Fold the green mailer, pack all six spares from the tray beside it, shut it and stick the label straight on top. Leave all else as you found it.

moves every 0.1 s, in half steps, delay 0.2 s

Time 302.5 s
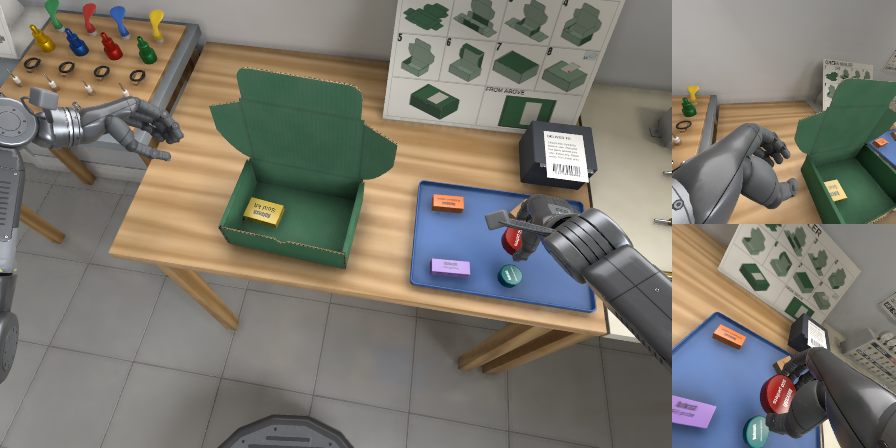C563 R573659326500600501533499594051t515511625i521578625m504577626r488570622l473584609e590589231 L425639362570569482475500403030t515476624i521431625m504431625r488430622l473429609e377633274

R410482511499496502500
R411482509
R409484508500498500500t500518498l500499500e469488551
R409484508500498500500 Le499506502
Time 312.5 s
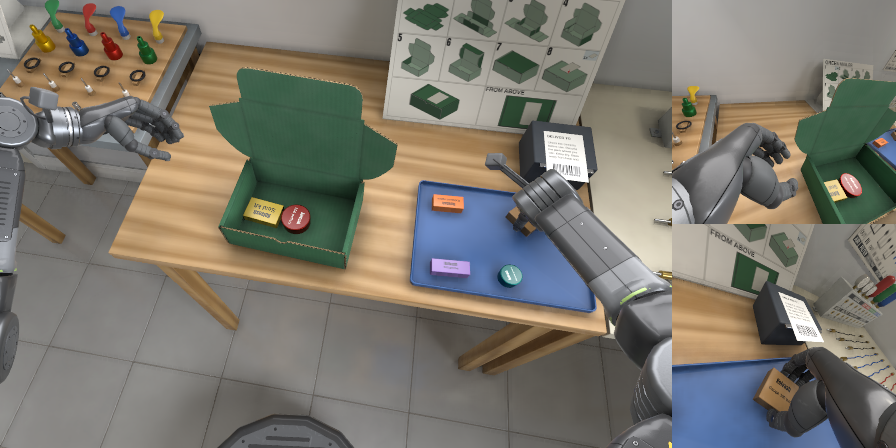C563 R593676343501600501579499562045t516515624i521576625m504575626r487574622l473572609e578597253 L425639362570569482475500403030t515476624i521431625m504431625r488430622l473429609e376633274

R497482498e500488500
R496466495
R492444490
R485434483500498500500
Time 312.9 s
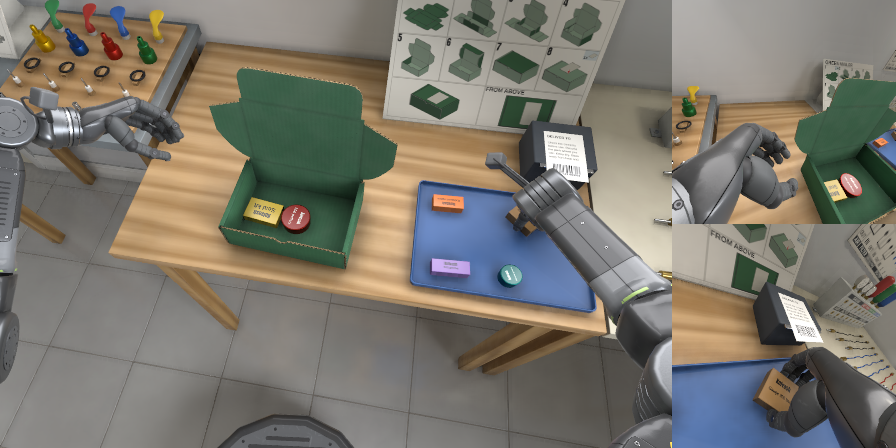C563 R592673343500600501579499562045t516515624i521575625m504575626r487574621l473571609e578595253 L425639362570569482475500403030t515476624i521431625m504431625r488430622l473429609e376633274

R469438482500492500500
R454450480500484500500
R434464484500476500500e510478485
R420470487500472500500
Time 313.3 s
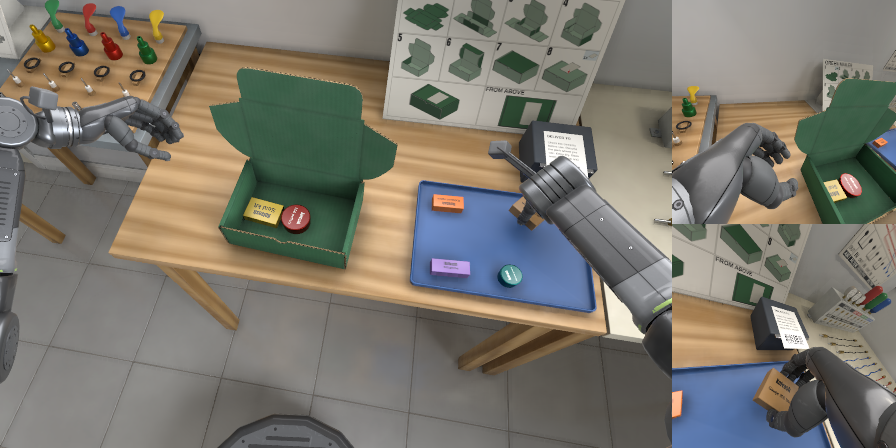C563 R587662340501600501575499566045t516515624i521575625m504575626r487574621l473571609e582590248 L425639362570569482475500403030t515476624i521431625m504431625r488430622l473429609e376633274

R410476487499470502500
R406482487499470502500
R407484490500472500500t498519497r501498500
R408486491500472500500e490488512
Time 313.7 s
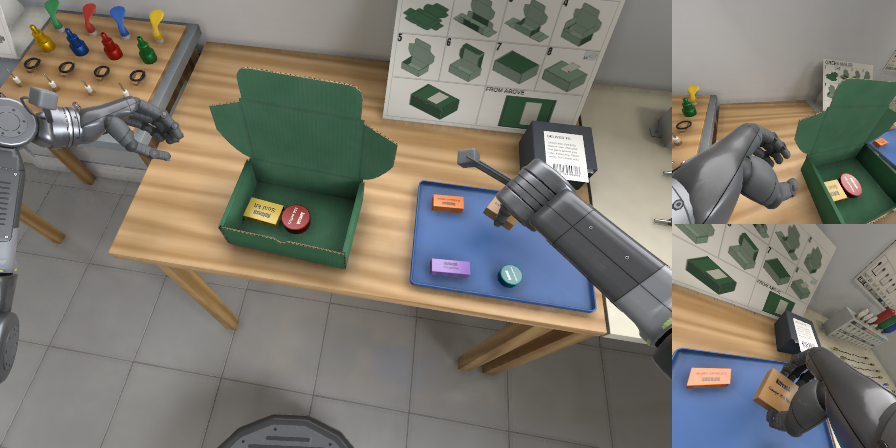C563 R571658338500600501561499579045t516515624i521575625m504575626r487574621l473571609e583588246 L425639362570569482475500403030t515476624i521431625m504431625r488430622l473429609e376633274

R413486491500474500500
R411486490500474500500
R410490487499474502500
R412488489499476502500e484492521
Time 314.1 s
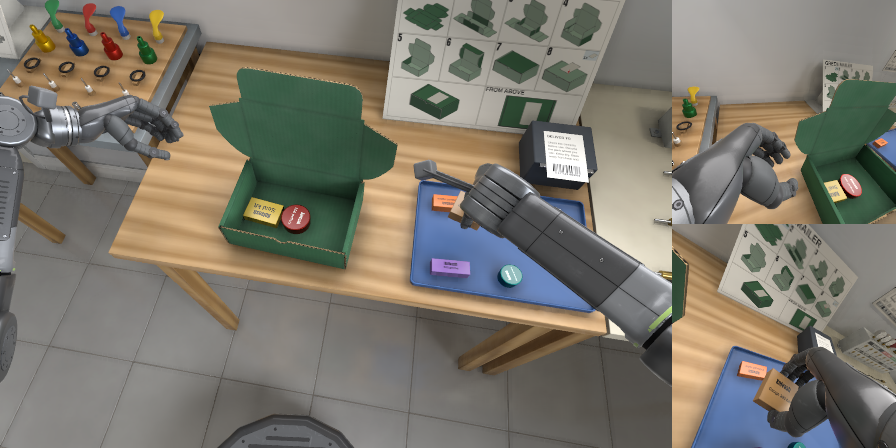C563 R553656337500600501546499589045t514515624i521575625m504575626r488575622l473571609e581586248 L425639362570569482475500403030t515476624i521431625m504431625r488430622l473429609e377632274

R414490490500476500500
R414490490500476500500t501519497m500494498
R416488491500476500500
R413492491500474500500e475492527
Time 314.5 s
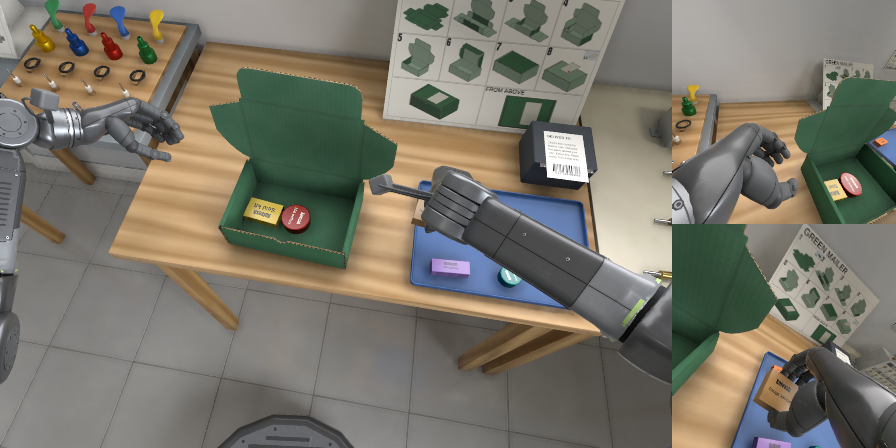C563 R536654335500600501531499595045t514515624i521575625m504575626r488575622l473571609e578585252 L425639362570569482475500403030t515476624i521431625m504431625r488430622l473429609e376633274

R414494492500474500500
R413494494502476501500
R412494496499480502500e463494536
R412496503499482502500
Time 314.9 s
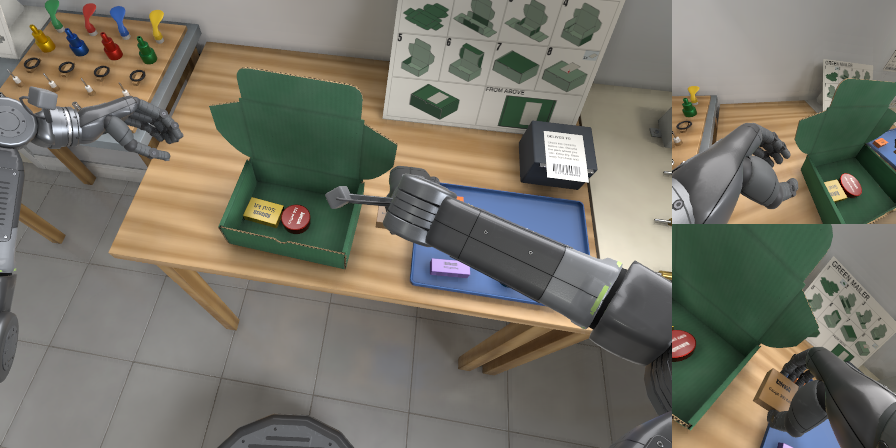C563 R519653334500600501514499599045t515515624i521575625m504575626r488575622l473571609e573584258 L425639362570569482475500403030t515476624i521431625m504431625r488430622l473429609e376633274

R413496513500484500500
R416504520502488501500
R427518522502492501500e441508543
R443540518
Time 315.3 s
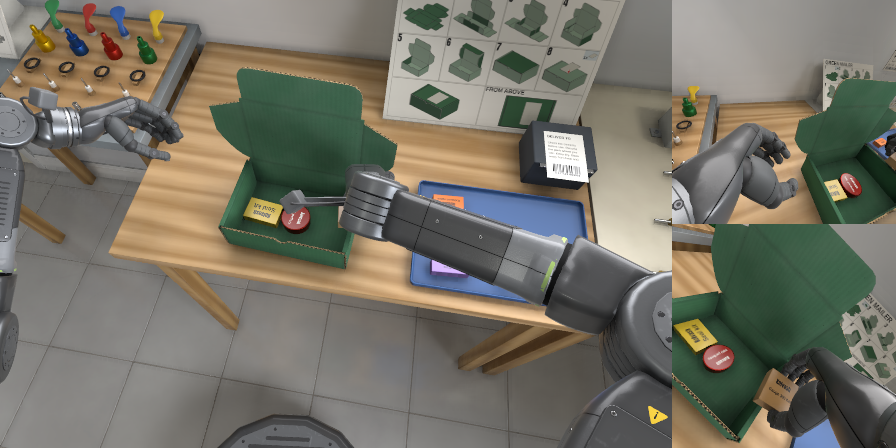C563 R502653337500600501503499600045t515515624i521575625m504575626r488575622l473571609e564583266 L424639362570569482475500403030t515476624i521431625m504431625r488430622l473429609e376633274

R466558512
R485574505500500500500
R496572502
R500566500e486536510
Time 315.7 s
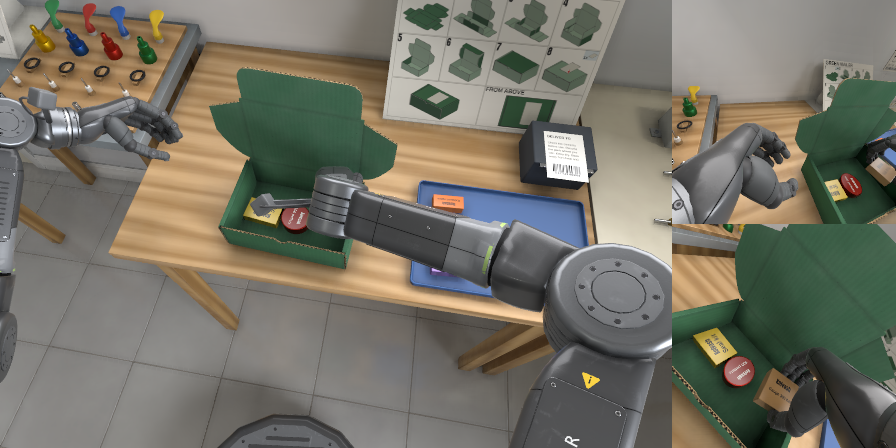C563 R494664340500600501501499600045t515515624i521575625m504575626r488575622l473571609e556589272 L424639362570569482475500403030t515476624i521431625m504431625r488430622l473429609e377633274

R498546499
R501528498t502519497r500497499
R501514498
R504512498
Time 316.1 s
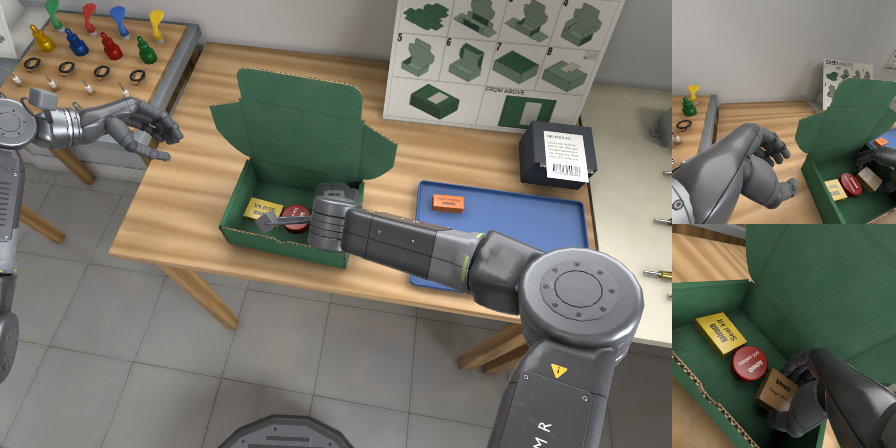C563 R493674341500600501501499600045t515515624i521575625m504575626r488575622l473571609e554594273 L424639362570569482475500403030t515476624i521431625m504431625r488430622l473429609e376633274

hold
hold
hold
Rt500514498i500493499m500496499r500498500
